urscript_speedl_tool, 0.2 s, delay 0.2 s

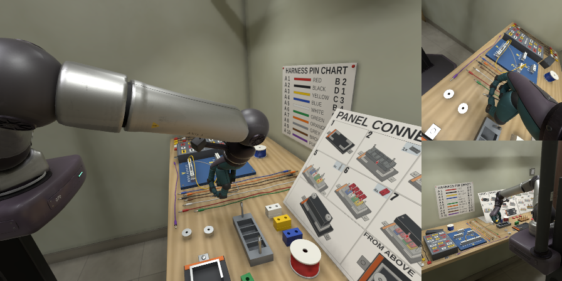R -19 336 450, -17 97 -18, -32 12 94, 0, tips 18 38 106, 22 54 108, 7 45 63, -10 43 56, -22 42 51. Base. Camera 405, -4 35 94, 99 12 0

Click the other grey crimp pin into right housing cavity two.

speedl(in_tool([-0.005, 0.040, -0.106, 0.28, -0.05, 0.62]), a=5)
rq_move(255)
set_thumb([0.000, 0.000, 0.000])
set_index([0.000, 0.000, 0.000])
set_middle([0.000, 0.000, 0.000])
set_ring([0.000, 0.000, 0.000])
set_little([0.000, 0.000, 0.000])
set_base([0.000, 0.000, 0.00])
